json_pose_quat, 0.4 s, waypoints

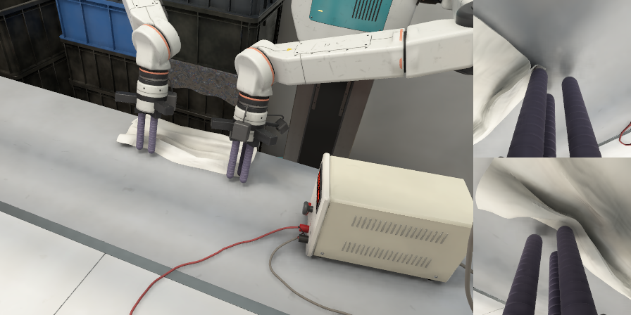R 535 -355 18, 26 0 -97, -97 1 -26, 20. L 536 -121 18, 26 -1 -96, 50 86 13, 20. Camera 1152 67 569, -75 -24 -62, -36 93 8
{"right": {"position": [0.535, -0.355, 0.018], "rotation": [0.093, -0.698, 0.704, -0.094], "gripper": 0.020}, "left": {"position": [0.536, -0.121, 0.018], "rotation": [0.129, 0.263, 0.955, 0.032], "gripper": 0.020}}

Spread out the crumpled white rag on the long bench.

{"right": {"position": [0.475, -0.355, 0.015], "rotation": [0.090, -0.698, 0.705, -0.091], "gripper": 0.021}, "left": {"position": [0.476, -0.121, 0.014], "rotation": [0.125, 0.262, 0.956, 0.032], "gripper": 0.021}}
